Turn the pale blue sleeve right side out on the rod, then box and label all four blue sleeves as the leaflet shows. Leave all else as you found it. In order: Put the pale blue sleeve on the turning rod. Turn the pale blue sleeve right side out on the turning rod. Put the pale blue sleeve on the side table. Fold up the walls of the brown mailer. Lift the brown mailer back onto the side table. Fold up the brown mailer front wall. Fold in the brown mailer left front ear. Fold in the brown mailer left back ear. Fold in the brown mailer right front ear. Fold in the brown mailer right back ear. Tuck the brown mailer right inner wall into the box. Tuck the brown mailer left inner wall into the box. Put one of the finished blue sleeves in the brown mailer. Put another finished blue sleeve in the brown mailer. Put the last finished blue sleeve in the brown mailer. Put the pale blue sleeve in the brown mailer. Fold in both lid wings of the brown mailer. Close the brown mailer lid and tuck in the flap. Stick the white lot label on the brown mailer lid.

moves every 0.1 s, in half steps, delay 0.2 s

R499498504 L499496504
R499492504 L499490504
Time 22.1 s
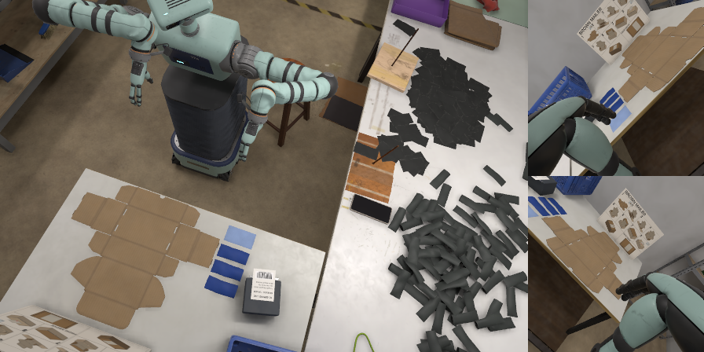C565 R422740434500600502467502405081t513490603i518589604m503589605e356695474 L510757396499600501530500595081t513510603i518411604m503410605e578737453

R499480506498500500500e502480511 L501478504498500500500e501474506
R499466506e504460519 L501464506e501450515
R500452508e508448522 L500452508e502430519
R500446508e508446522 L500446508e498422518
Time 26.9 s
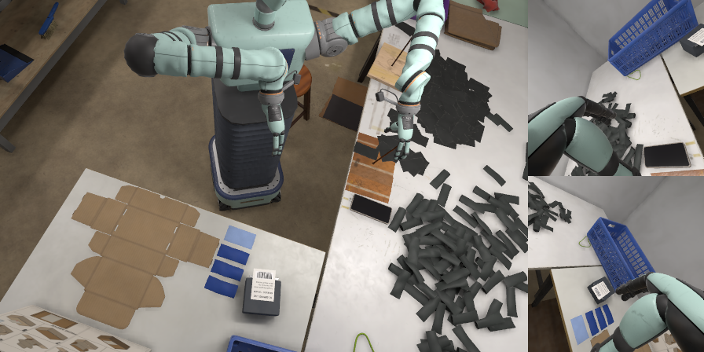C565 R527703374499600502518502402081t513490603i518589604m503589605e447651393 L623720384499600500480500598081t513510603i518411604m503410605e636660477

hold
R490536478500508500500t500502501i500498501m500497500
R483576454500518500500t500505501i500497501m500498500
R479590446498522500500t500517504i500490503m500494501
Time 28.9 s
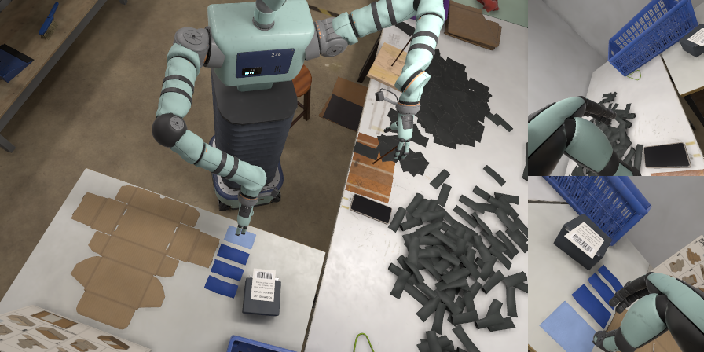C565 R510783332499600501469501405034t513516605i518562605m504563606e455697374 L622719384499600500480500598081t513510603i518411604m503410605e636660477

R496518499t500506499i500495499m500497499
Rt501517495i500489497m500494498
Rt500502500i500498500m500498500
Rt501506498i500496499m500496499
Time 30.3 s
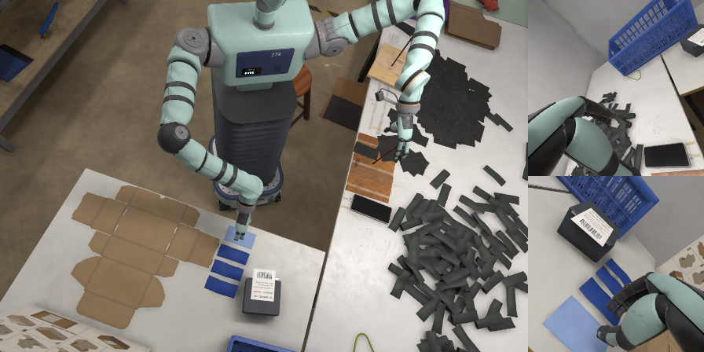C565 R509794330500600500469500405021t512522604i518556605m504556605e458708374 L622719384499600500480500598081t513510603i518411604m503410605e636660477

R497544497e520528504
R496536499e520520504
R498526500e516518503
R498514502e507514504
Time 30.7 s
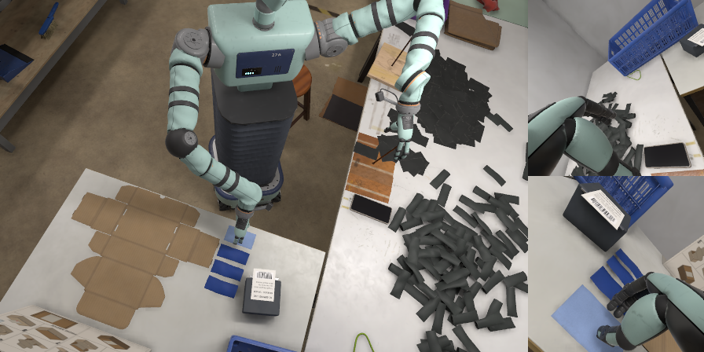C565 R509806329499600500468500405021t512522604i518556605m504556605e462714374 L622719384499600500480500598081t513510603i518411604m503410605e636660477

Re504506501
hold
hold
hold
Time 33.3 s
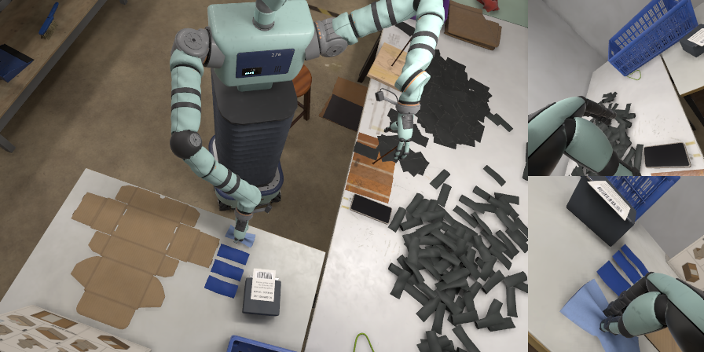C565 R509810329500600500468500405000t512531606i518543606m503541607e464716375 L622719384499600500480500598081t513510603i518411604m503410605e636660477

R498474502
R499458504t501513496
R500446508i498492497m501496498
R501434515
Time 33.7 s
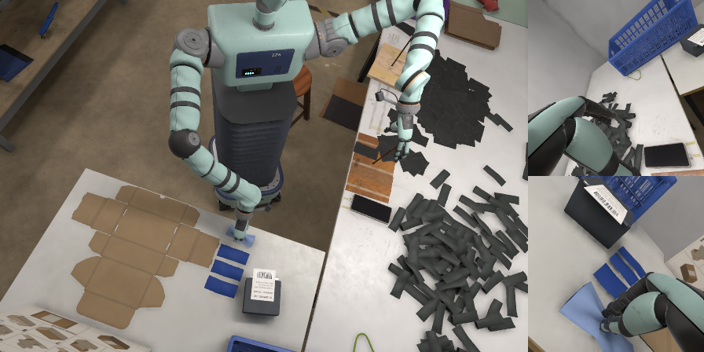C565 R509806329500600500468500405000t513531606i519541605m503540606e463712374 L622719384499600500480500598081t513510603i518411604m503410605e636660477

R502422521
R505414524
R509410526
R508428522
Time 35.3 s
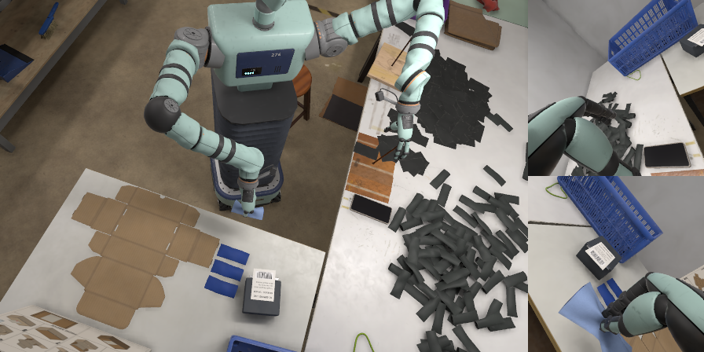C565 R514767344500600500499500400000t512531606i519541605m504540606e452681377 L622719384499600500480500598081t513510603i518411604m503410605e636660478

R507448526502464500500
R508446528500464500500
R508446530500464498500
R510448531502464498500
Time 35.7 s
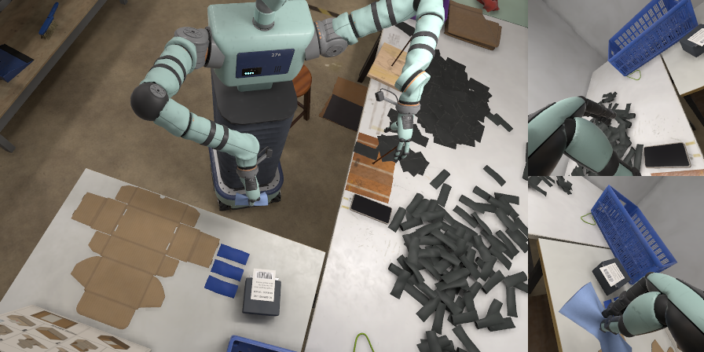C565 R517756350500600499527500404000t512531606i519541605m504540606e445673380 L622719384499600500480500598081t513510603i518411604m503410605e636660477

R510448531502464500500
R510446531500464500500
R510450529500466500500
R506468518500480500500
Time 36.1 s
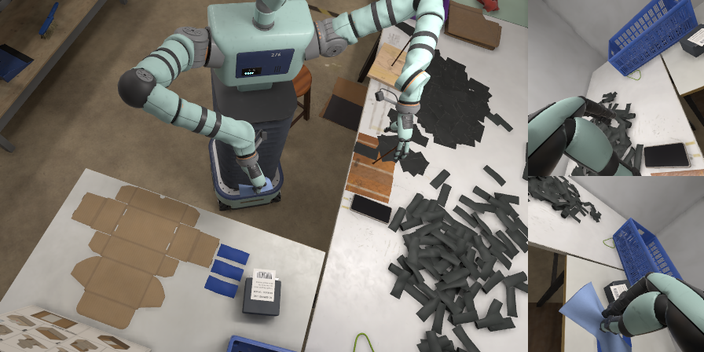C565 R519745356500600500552500415000t512531606i519541605m504540606e439667385 L622719384499600500480500598081t513510603i518411604m503410605e636660477

R501486506
R498496502502498498500
hold
hold
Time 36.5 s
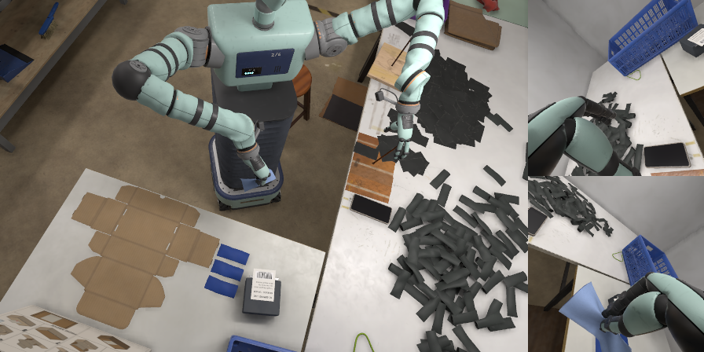C565 R520741359500600500560500420000t512531606i519541605m504540606e437665386 L622719384499600500480500598081t513510603i518411604m503410605e636660477

hold
hold
R497498503
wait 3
R497498503 B500500505
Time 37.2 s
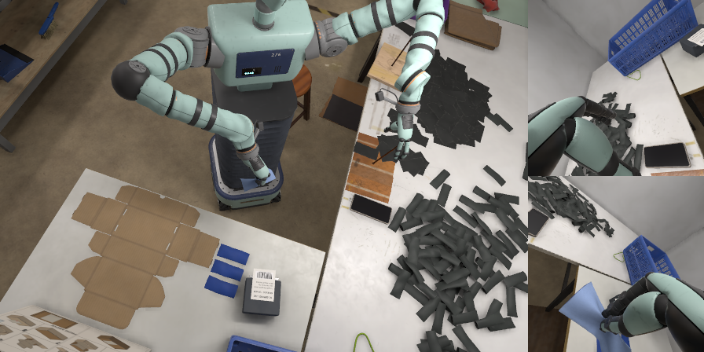C565 R520741359501600500560500420000t512531606i519541605m504540606e437665386 L622719384499600500480500598081t513510603i518411604m503410605e636660477

B500499513
B500498522
B501498530
B501498539
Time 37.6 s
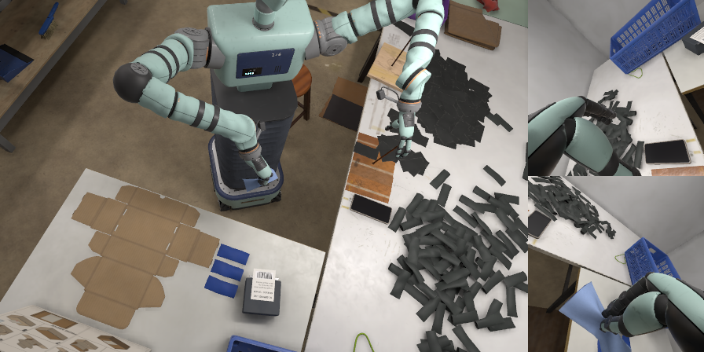C565 R524741359501600501563500423000t512531606i519541605m504540606e440665383 L625719388499600500476500597081t513510603i518411604m503410605e636660482

B501497547
B501496554
B501496561
B501496567
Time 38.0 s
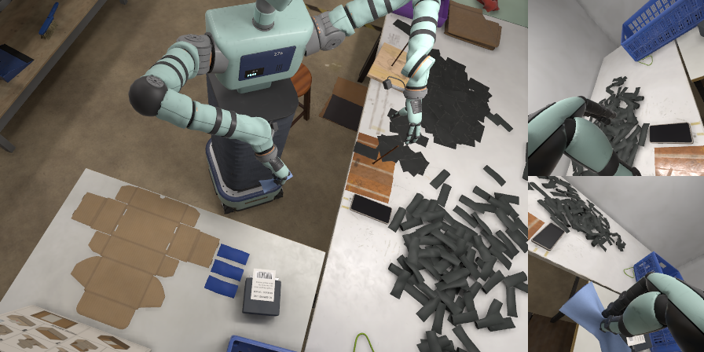C565 R539741361500600501574500432000t512531606i519541605m504540606e452665373 L635719403499600500463500593081t513510603i518411604m503410605e633660498

B501496572
B501495575
B501495578
B502495580
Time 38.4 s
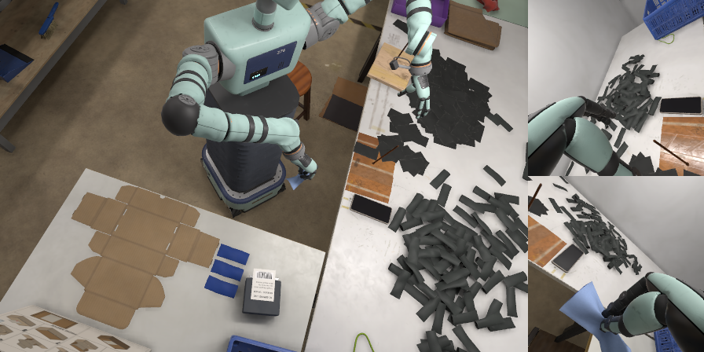C565 R562741368500600501586500450000t512531606i519541605m504540606e474665361 L646719430499600499444500583081t513510603i518411604m503410605e623660522

B502495581
R498498500 B501495581
B501495579
B502495576
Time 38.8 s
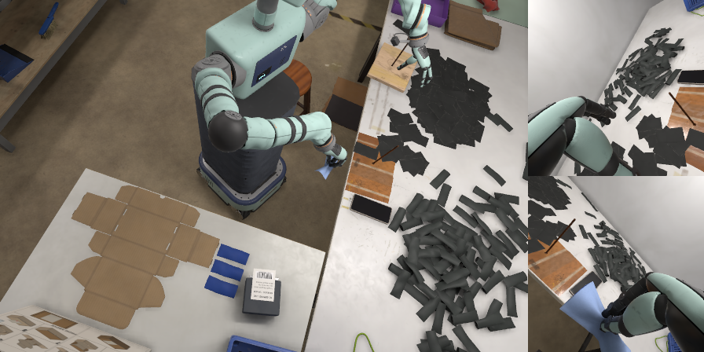C565 R585741381500600501596500472000t512531606i519541605m504540606e502665353 L651719462499600499425500566081t513510603i518411604m503410605e607660546

B502495572
B501495568
B501496563
B501496557
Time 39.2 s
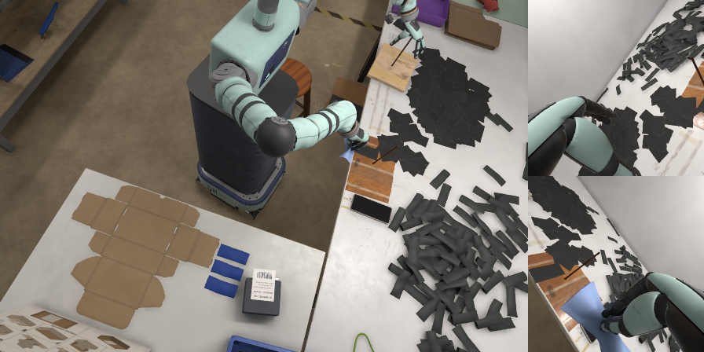C565 R602741398500600501600500494000t512531606i519541605m504540606e527665352 L649719492500600499412500548081t513510603i518411604m503410605e587660563

B501497550
B500498542
B500498534
B501498525
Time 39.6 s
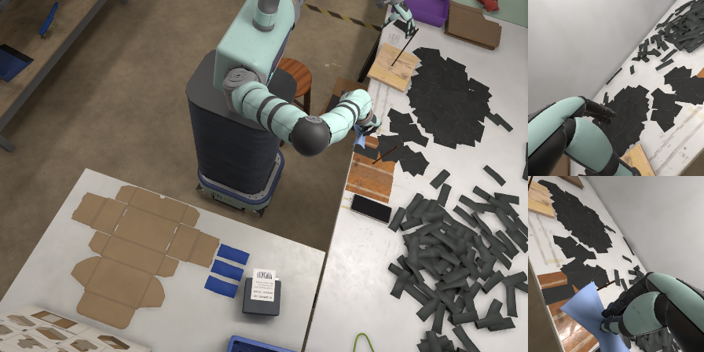C565 R612741411500600501599500510000t512531606i519541605m504540606e545665355 L644719512500600499406500534081t513510603i518411604m503410605e572660573

B501499515
B500499506
hold
hold
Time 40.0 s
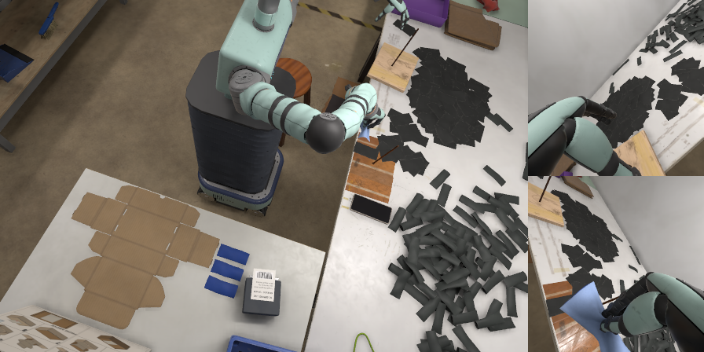C565 R615741416500600501599500515000t512531606i519541605m504540606e551665356 L641719518500600499404500529081t513510603i518411604m503410605e566660575

hold
hold
hold
R497502505507506504500
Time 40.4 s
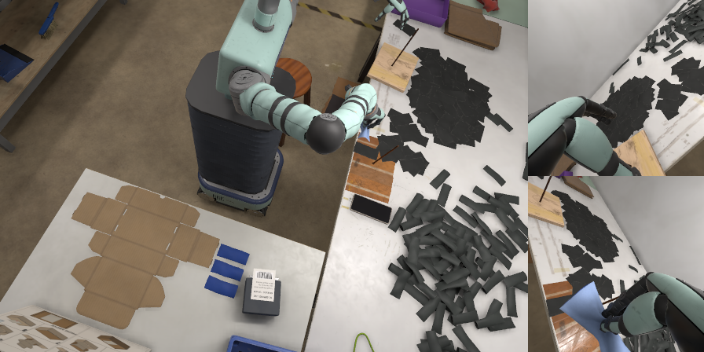C565 R615741416500600501599500515000t512531606i519541605m504540606e551665356 L641719518500600499404500529081t513510603i518411604m503410605e566660575

R493506513515512507500
R493506515517514508500
R495506515517512508500
R495504515516512510500
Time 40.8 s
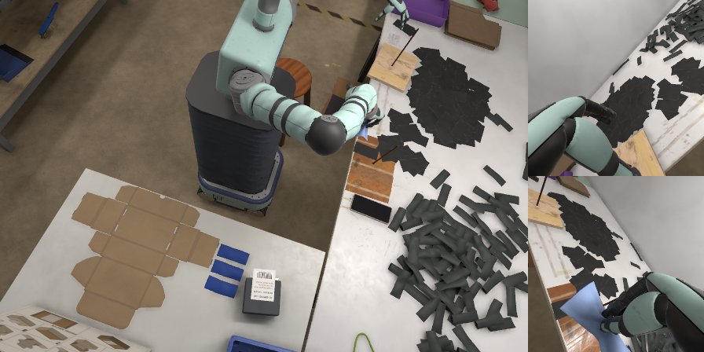C565 R614742419496599509600503508000t512531606i519541605m504540606e552667356 L641719518500600499404500529081t513510603i518411604m503410605e566660575

R495502515516514510500
R495504515516514510500
R495504515515514507500
R495504515515514507500
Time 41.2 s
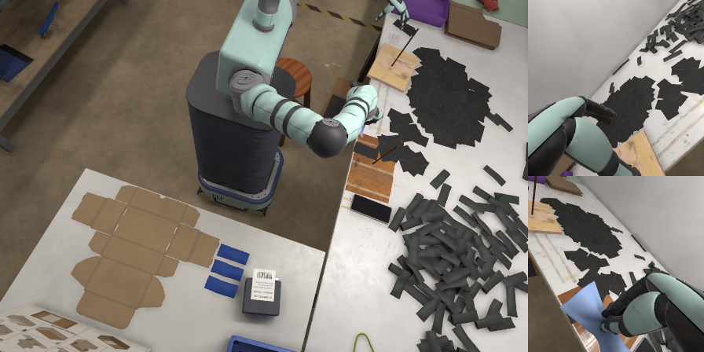C565 R613744423490597522599510499000t512531606i519541605m504540606e554670355 L641719518500600499404500529081t513510603i518411604m503410605e566660575

R494504517516514510500
R495502515516514510500
R495502513516514510500
R495502513516514512500
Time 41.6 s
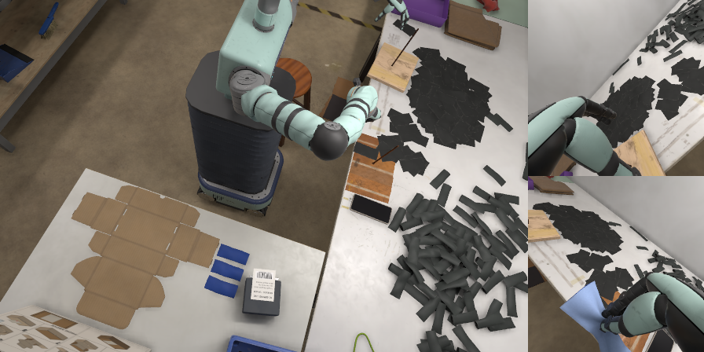C565 R613745427487593534598518490000t512531606i519541605m504540606e555673355 L641719518500600499404500529081t513510603i518411604m503410605e566660575

R495502513516514512500
R498500512516514510500
R499500512514514509500
R497502514514514511500
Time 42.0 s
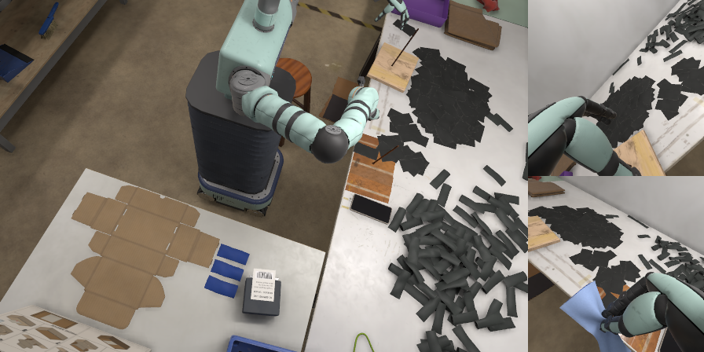C565 R612745430484587547594528482000t512531606i519541605m504540606e556676355 L641719518500600499404500529081t513510603i518411604m503410605e566660575

R495502513516514512500
R495500513516514512500
R498500512514514511500
R498500510514514511500
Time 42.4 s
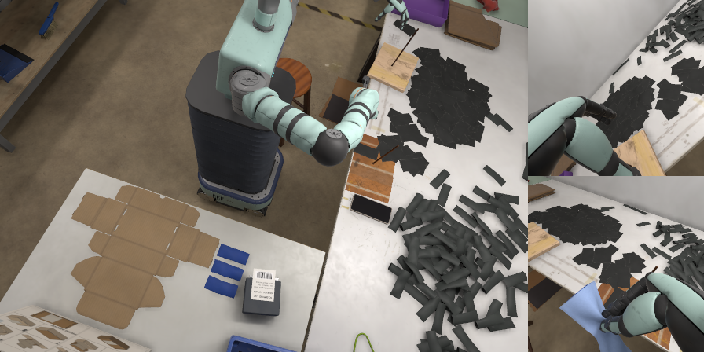C565 R612746434482579558589538476000t512531606i519541605m504540606e557679354 L641719518500600499404500529081t513510603i518411604m503410605e566660575

R496498511516514512500
R496498511516514512500
R496498511514514513500
R496498509514514513500
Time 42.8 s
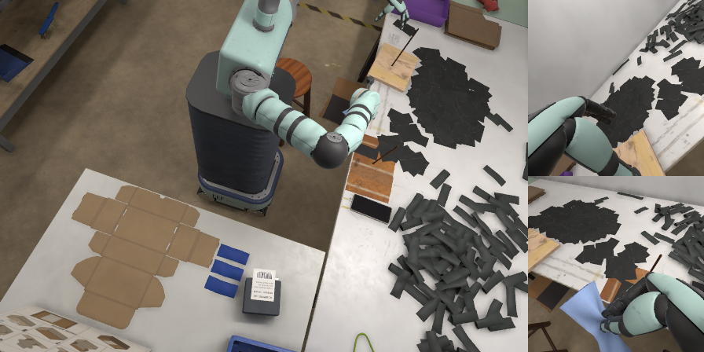C565 R612746437482570569582549471000t512531606i519541605m504540606e558683354 L641719518500600499404500529081t513510603i518411604m503410605e566660575

R496498509514516513500
R496498509516516514500
R498496510516514514500
R496496509514514513500
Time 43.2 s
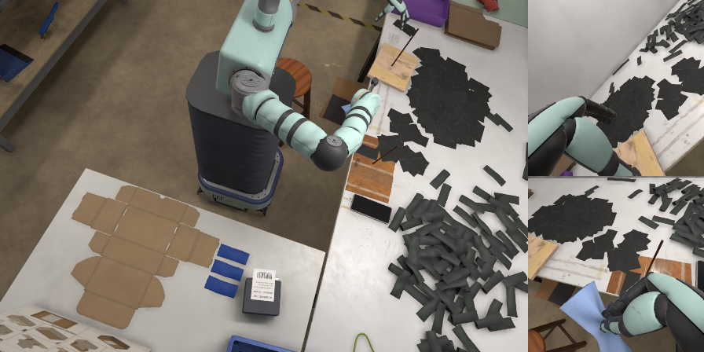C565 R612746439483561578573561468000t512531606i519541605m504540606e559686353 L641719518500600499404500529081t513510603i518411604m503410605e566660575

R496496509514514513500
R496496509514514513500
R496496507514514513500
R497496505514514513500
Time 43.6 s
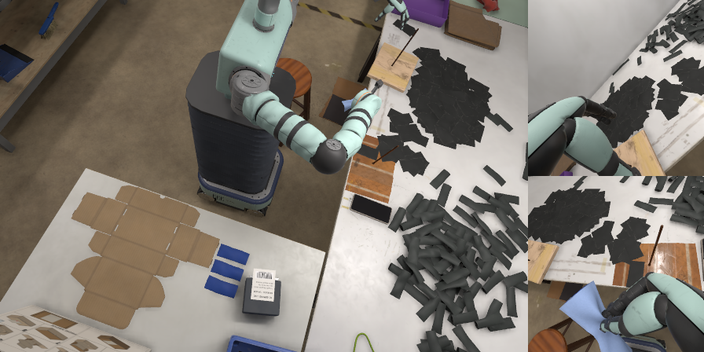C565 R612745442486551585562571468000t512531606i519541605m504540606e559688353 L641719518500600499404500529081t513510603i518411604m503410605e566660575

R497496505515514515500
R498494508515514515500
R498494508513514515500
R499494506513514515500
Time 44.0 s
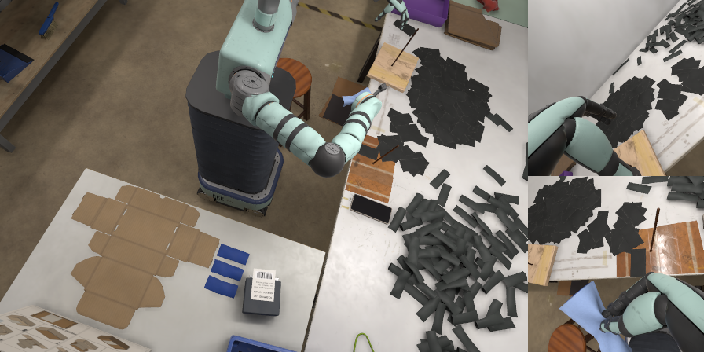C565 R612744444491540591550581470000t512531606i519541605m504540606e559692352 L641719518500600499404500529081t513510603i518411604m503410605e566660575

R499494504513514515500
R500494502513514515500
R500494502513514515500e498506498
R500496502513514515500
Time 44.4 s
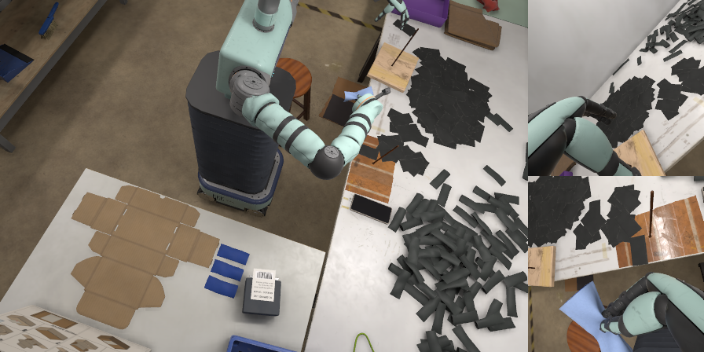C565 R613743445497530595537589474000t512531606i519541605m504540606e559694352 L641719518500600499404500529081t513510603i518411604m503410605e566660575

R500496502513514517500
R500496502513514517500
R500496502513512515500
R498496502509506508500
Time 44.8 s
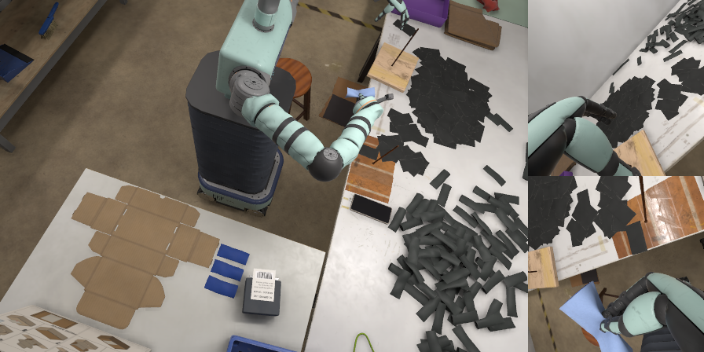C565 R614743446504520598523595479000t512531606i519541605m504540606e558696351 L641719518500600499404500529081t513510603i518411604m503410605e566660575

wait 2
R496496499500500500500
hold
R498496500505506507500
R500496500509510514500
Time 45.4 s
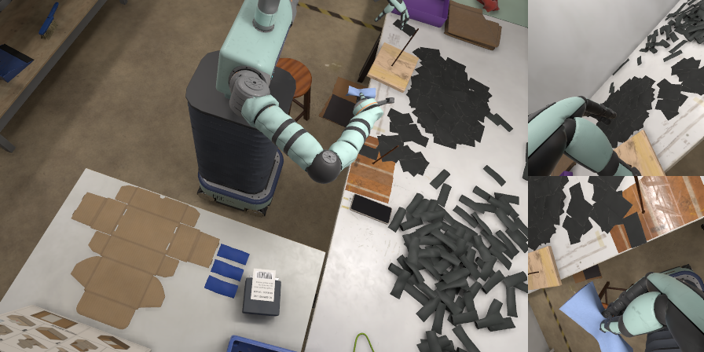C565 R614742446506517598519597482000t512531606i519541605m504540606e558698351 L641719518500600499404500529081t513510603i518411604m503410605e566660575

R500496500513512515500
R500494500513514517500
R498494498513512517500
R498496498513512517500
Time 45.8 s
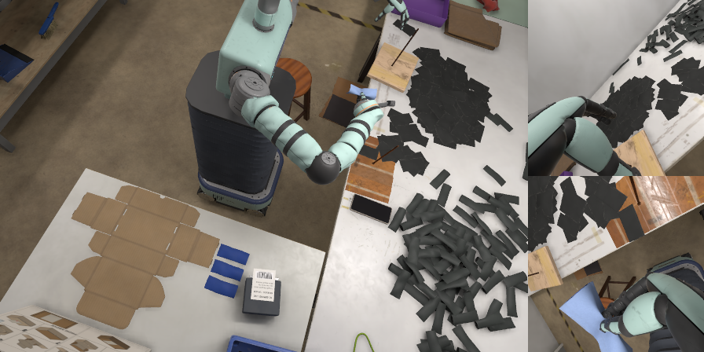C565 R614742446512511599508599488000t512531606i519541605m504540606e558700350 L641719518500600499404500529081t513510603i518411604m503410605e566660575

R500496498513514517500
R502494498513512517500
R501496496515512517500
R501496494515512517500
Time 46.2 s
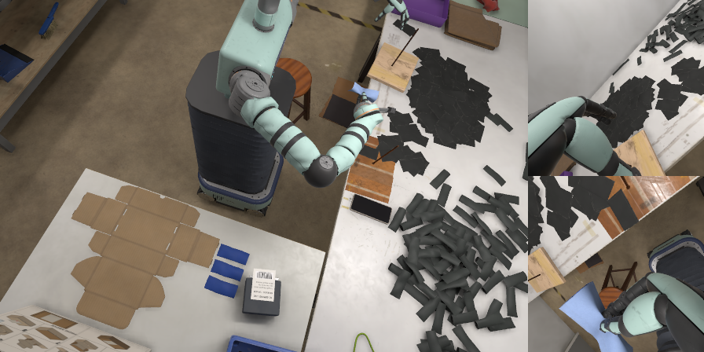C565 R615741446521504598493600498000t512531606i519541605m504540606e557703349 L641719518500600499404500529081t513510603i518411604m503410605e566660575

R501494494512512519500
R501494494512512519500
R501496494513512517500
R501496494513510517500
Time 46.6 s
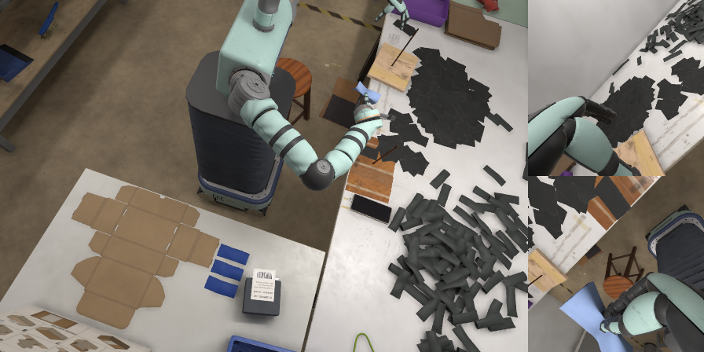C565 R616740445530498595479597509000t512531606i519541605m504540606e555706348 L641719518500600499404500529081t513510603i518411604m503410605e566660575

R499494494514510519500
R499494494514512519500
R502496492513512517500
R502496490513510517500
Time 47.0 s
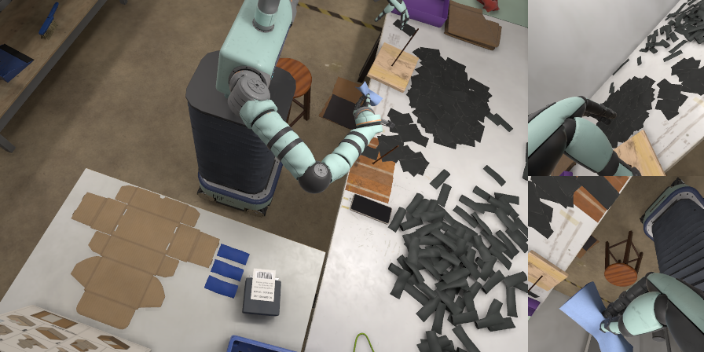C565 R617740443539493592467592521000t512531606i519541605m504540606e554710347 L641719518500600499404500529081t513510603i518411604m503410605e566660575

R502496490514510519500
R500496490514510519500
R500494490512510519500
R502496490512510519500
